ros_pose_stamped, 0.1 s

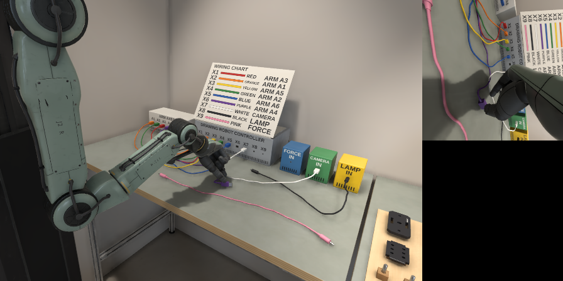R 347 399 39, 59 9 -80, -16 99 -1, 12, tips 20 34 149, 21 78 150, 7 53 90, -13 48 80. Base. Camera 514 -430 493, -24 90 -36, 96 27 4
pose: {position: {x: 0.3470, y: 0.3986, z: 0.0392}, orientation: {x: -0.075, y: 0.946, z: 0.020, w: 0.316}}
gripper: {position: 0.0118}
thumb: {thumb_x: 0.0196, thumb_y: 0.0343, thumb_z: 0.1488}
index: {index_x: 0.0205, index_y: 0.0776, index_z: 0.1498}
middle: {middle_x: 0.0074, middle_y: 0.0528, middle_z: 0.0898}
ring: {ring_x: -0.0135, ring_y: 0.0484, ring_z: 0.0798}
base: {forward: 0.0000, left: 0.0000, turn_left: 0.000}

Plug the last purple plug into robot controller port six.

pose: {position: {x: 0.3550, y: 0.3958, z: 0.0440}, orientation: {x: -0.105, y: 0.958, z: 0.028, w: 0.264}}
gripper: {position: 0.0121}
thumb: {thumb_x: 0.0194, thumb_y: 0.0342, thumb_z: 0.1488}
index: {index_x: 0.0198, index_y: 0.0782, index_z: 0.1498}
middle: {middle_x: 0.0073, middle_y: 0.0527, middle_z: 0.0898}
ring: {ring_x: -0.0135, ring_y: 0.0484, ring_z: 0.0804}
